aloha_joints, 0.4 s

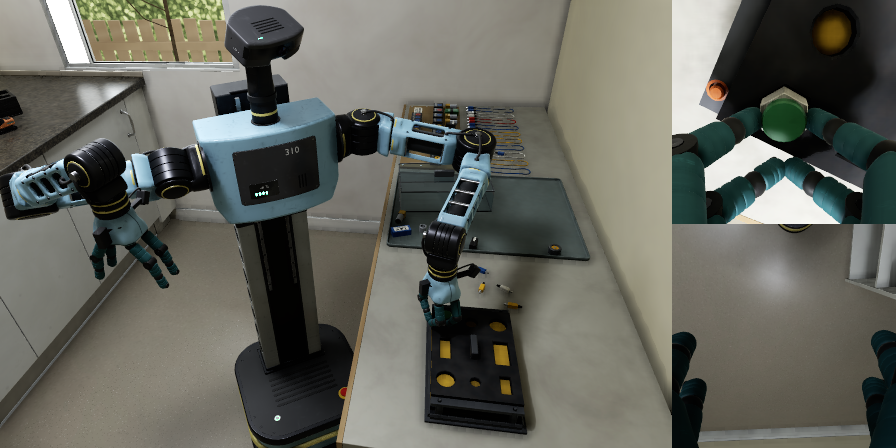R joints 146 84 -113 124 114 -113 -11, 329 -334 319, 0 0 -100, 57 82 0, 112, tips 19 -66 131, 19 66 131, -19 66 131, -19 -66 131. L joints 80 57 -92 106 -98 82 47, 459 243 73, 0 0 -100, 100 -3 0, 24, tips 18 20 130, 19 -20 131, -19 -6 126, -19 7 127. Torso joints 682. Base. Camera 1100 -206 881, -77 27 -58, 36 93 -5
[1.400, 1.003, -1.599, 1.848, -1.710, 1.431, 0.828, 0.22, 0.018, 0.020, 0.130, 0.019, -0.020, 0.131, -0.019, -0.006, 0.126, -0.019, 0.007, 0.127, 2.544, 1.466, -1.973, 2.167, 1.984, -1.975, -0.195, 1.00, 0.019, -0.066, 0.131, 0.019, 0.066, 0.131, -0.019, 0.066, 0.131, -0.019, -0.066, 0.131, 0.682, 0.000, 0.000, 0.000]

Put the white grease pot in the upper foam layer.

[1.398, 1.001, -1.601, 1.846, -1.712, 1.429, 0.820, 0.23, 0.018, 0.022, 0.130, 0.019, -0.022, 0.131, -0.019, -0.008, 0.126, -0.019, 0.009, 0.127, 2.544, 1.465, -1.974, 2.166, 1.984, -1.975, -0.195, 1.00, 0.019, -0.066, 0.131, 0.019, 0.066, 0.131, -0.019, 0.066, 0.131, -0.019, -0.066, 0.131, 0.682, 0.000, 0.000, 0.000]
